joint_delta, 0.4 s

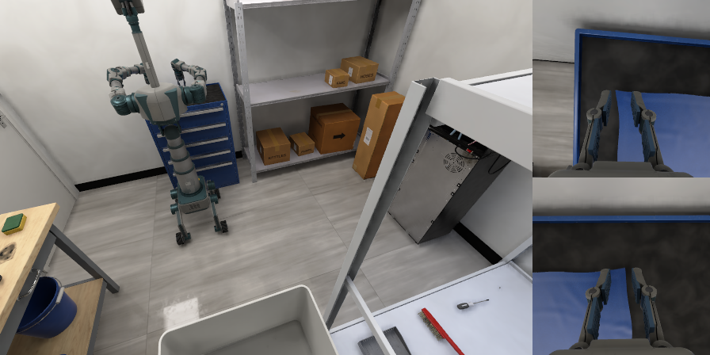R joints 94 14 -85 52 -104 79 -144, 717 -119 1020, 34 1 -94, 3 -100 1, 31. L joints 109 14 -117 57 -78 66 -137, 707 129 1022, 34 2 -94, 4 -100 -1, 29. Torso joints 357. Base. Camera -1567 -235 1785, 72 -20 -67, -30 -95 -3

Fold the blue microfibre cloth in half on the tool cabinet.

R472489491480490467496500 L467496496491488474504500 B500500500
